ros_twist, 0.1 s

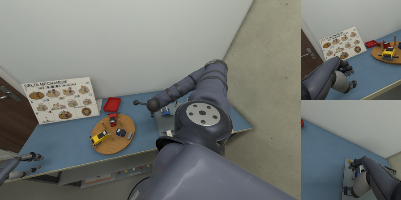R 323 -436 96, 0 1 -100, 38 -92 -1, 54, tips 15 12 124, 24 81 126, 6 81 126, -10 40 66, -21 39 60. L 613 143 101, -1 -47 -88, -68 65 -34, 20, tips 15 -30 124, 21 -64 126, 4 -64 125, -12 -65 122, -27 -67 110. Base. Head -55 46. Camera 96 -67 663, 40 -57 -72, -82 -57 0

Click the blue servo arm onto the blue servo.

right_twist: {linear: {x: -0.043, y: -0.057, z: -0.009}, angular: {x: 0.02, y: -0.04, z: -0.73}}
right_gripper: {position: 0.054}
right_thumb: {thumb_x: 0.000, thumb_y: 0.000, thumb_z: 0.000}
right_index: {index_x: 0.000, index_y: 0.000, index_z: 0.000}
right_middle: {middle_x: 0.000, middle_y: 0.000, middle_z: 0.000}
right_ring: {ring_x: 0.000, ring_y: 0.000, ring_z: 0.000}
right_little: {little_x: 0.000, little_y: 0.000, little_z: 0.000}
left_twist: {linear: {x: 0.000, y: 0.000, z: 0.000}, angular: {x: 0.00, y: 0.00, z: 0.00}}
left_gripper: {position: 0.019}
left_thumb: {thumb_x: 0.000, thumb_y: 0.000, thumb_z: 0.000}
left_index: {index_x: 0.000, index_y: 0.000, index_z: 0.000}
left_middle: {middle_x: 0.000, middle_y: 0.000, middle_z: 0.000}
left_ring: {ring_x: 0.000, ring_y: 0.000, ring_z: 0.000}
left_little: {little_x: 0.000, little_y: 0.000, little_z: 0.000}
cmd_vel: {linear: {x: 0.000, y: 0.000}, angular: {z: 0.00}}
head: {pan: 0.00, tilt: 0.00}
